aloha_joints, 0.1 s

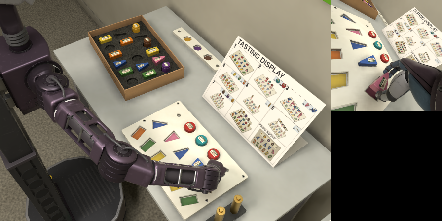R joints 80 86 -107 61 142 -52 -78, 401 -545 53, 0 0 -100, 86 50 0, 43, tips 13 10 104, 22 68 106, 4 65 105, -8 34 54, -18 33 49. Torso joints 703. Base. Camera -32 -921 1119, 35 52 -78, 83 -55 0
[1.403, 1.493, -1.863, 1.072, 2.483, -0.901, -1.365, 0.54, 0.013, 0.010, 0.104, 0.022, 0.068, 0.106, 0.004, 0.065, 0.105, -0.008, 0.034, 0.054, -0.018, 0.033, 0.049, 0.703, 0.000, 0.000, 0.000]

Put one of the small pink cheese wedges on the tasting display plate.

[1.380, 1.482, -1.868, 1.059, 2.514, -0.888, -1.390, 0.49, 0.013, 0.012, 0.104, 0.020, 0.065, 0.106, 0.005, 0.064, 0.105, -0.008, 0.034, 0.054, -0.017, 0.033, 0.050, 0.703, 0.000, 0.000, 0.000]
